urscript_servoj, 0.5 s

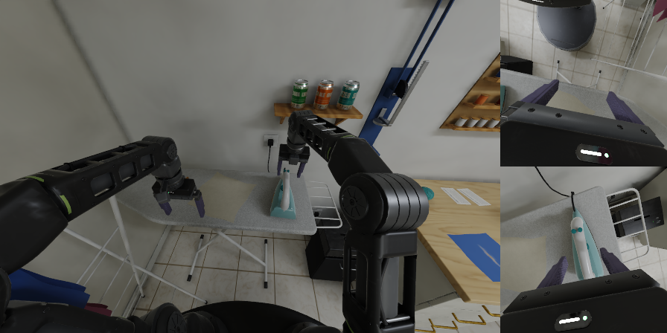R joints -31 35 -23 70 -9 74 18, 610 -121 1064, 13 -1 -99, -9 -100 -1, 75. L joints 26 -9 27 116 -16 73 6, 382 261 1062, 0 0 -100, 0 100 0, 110. Torso joints 542. Camera 57 8 1560, 76 6 -65, 8 -100 0
servoj([-0.5370, 0.6164, -0.3952, 1.2154, -0.1564, 1.2879, 0.3184]) # right
rq_move(81) # right
servoj([0.4589, -0.1644, 0.4785, 2.0272, -0.2876, 1.2772, 0.0998]) # left
rq_move(0) # left
set_torso([0.542])

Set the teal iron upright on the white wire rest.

servoj([-0.5346, 0.6262, -0.3933, 1.2004, -0.1529, 1.2801, 0.3225]) # right
